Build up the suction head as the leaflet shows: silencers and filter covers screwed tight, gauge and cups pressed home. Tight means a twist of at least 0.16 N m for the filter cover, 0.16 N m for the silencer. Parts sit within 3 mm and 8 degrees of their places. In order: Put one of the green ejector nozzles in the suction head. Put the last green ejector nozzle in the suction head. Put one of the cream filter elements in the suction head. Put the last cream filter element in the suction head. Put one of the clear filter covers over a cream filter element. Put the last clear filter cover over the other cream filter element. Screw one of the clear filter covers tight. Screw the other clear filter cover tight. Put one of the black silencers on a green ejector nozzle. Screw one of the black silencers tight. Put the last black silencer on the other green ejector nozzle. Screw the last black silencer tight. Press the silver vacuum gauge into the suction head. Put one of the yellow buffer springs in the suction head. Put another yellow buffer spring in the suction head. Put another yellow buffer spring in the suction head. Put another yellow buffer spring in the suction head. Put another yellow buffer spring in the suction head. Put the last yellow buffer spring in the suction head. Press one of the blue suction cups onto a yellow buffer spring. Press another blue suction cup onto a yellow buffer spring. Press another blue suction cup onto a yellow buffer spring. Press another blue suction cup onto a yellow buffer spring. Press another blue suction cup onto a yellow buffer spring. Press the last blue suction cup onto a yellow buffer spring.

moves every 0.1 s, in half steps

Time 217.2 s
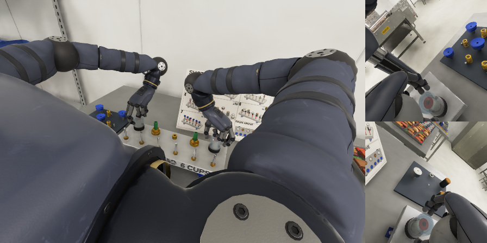C534 R537596366500600500590500456054t514512624i524581625m506581626r490540566l478539559e560521320 L459596394500600500558500581054t515488624i524418625m506419625r490460566l478461559e411534374

R500460500t501501500e496466493 L496460499500496500500e494470500
R503438497t501506500i500497500m500497499e496446487 L485440501500482500500e480454498
R510426491500496500500t500503500e498436475 L474430504500462500500e461452498
R526436477500488500500t500507500i500496500m500496499r500500499e518444458 L463436508500434500500e436464498
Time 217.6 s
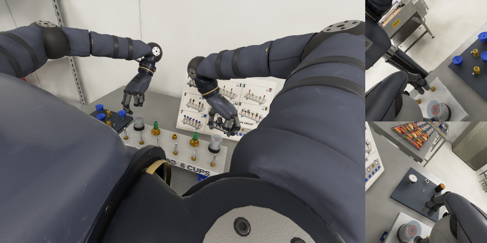C534 R538583365500600500591500458047t515516624i524579625m506578625r490540566l478539559e559511317 L455583394500600501540500592054t515488624i524418625m506419625r490460566l478461559e407526374

R542456461500478500500t500501500i500499500m500500501r500500501 L454450508500412500500e413480497
R552472454500470500500t500499500 L449458512499404498500e394486490
R557486448500464500500m500501500r500500501 L445464513499402498500e383494481
R558494445500464500500 L443466512500402500500e379496472
